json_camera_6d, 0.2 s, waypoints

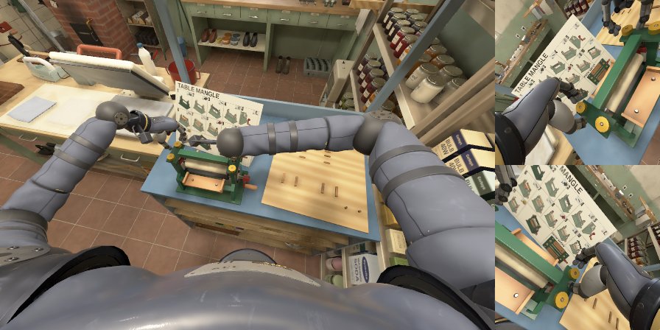R -42 -40 638, 1 52 85, 9 -85 52, 36, tips 15 21 124, 23 72 126, 6 72 125, -10 41 66, -22 40 59. L -268 -82 663, 0 53 85, -67 62 -39, 36, tips 14 -21 124, 24 -72 126, 6 -72 125, -10 -41 65, -21 -39 59. Base. Camera 747, 0 -52 -85
{"right": {"position": [-0.042, -0.040, 0.638], "rotation": [-0.996, -0.072, 0.051, 0.088, -0.849, 0.521], "gripper": 0.036, "thumb": [0.015, 0.021, 0.124], "index": [0.023, 0.072, 0.126], "middle": [0.006, 0.072, 0.125], "ring": [-0.010, 0.041, 0.066], "little": [-0.022, 0.040, 0.059]}, "left": {"position": [-0.268, -0.082, 0.663], "rotation": [0.739, 0.572, -0.356, -0.674, 0.625, -0.394], "gripper": 0.036, "thumb": [0.014, -0.021, 0.124], "index": [0.024, -0.072, 0.126], "middle": [0.006, -0.072, 0.125], "ring": [-0.010, -0.041, 0.065], "little": [-0.021, -0.039, 0.059]}, "base": [0.000, 0.000, 0.000]}

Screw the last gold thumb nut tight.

{"right": {"position": [-0.041, -0.040, 0.639], "rotation": [-0.968, 0.213, -0.129, -0.249, -0.825, 0.507], "gripper": 0.036, "thumb": [0.015, 0.021, 0.124], "index": [0.023, 0.072, 0.126], "middle": [0.006, 0.073, 0.125], "ring": [-0.010, 0.040, 0.066], "little": [-0.022, 0.040, 0.059]}, "left": {"position": [-0.267, -0.083, 0.663], "rotation": [0.956, 0.249, -0.157, -0.295, 0.813, -0.503], "gripper": 0.036, "thumb": [0.015, -0.021, 0.124], "index": [0.024, -0.073, 0.126], "middle": [0.006, -0.072, 0.125], "ring": [-0.010, -0.040, 0.066], "little": [-0.022, -0.039, 0.060]}, "base": [0.000, 0.000, 0.000]}
